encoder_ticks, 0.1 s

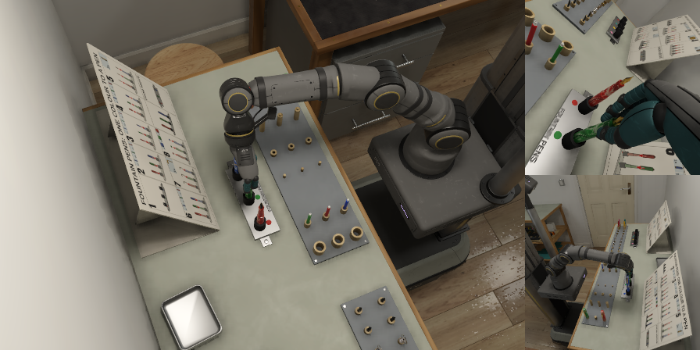R joints 21 41 12 50 29 89 -90, 561 -26 967, 0 0 -100, 22 97 0, 5, tips 13 31 105, 18 50 106, 3 47 105. Torso joints 431. Base. Camera 776 476 2148, -19 -39 -90, -92 38 3
2285,2518,2183,2620,2378,3056,1029,5,13,31,105,18,50,106,3,47,105,431,0,0,2048

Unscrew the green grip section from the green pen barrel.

2285,2514,2183,2628,2380,3050,1030,6,13,30,105,18,51,106,3,48,105,431,0,0,2048
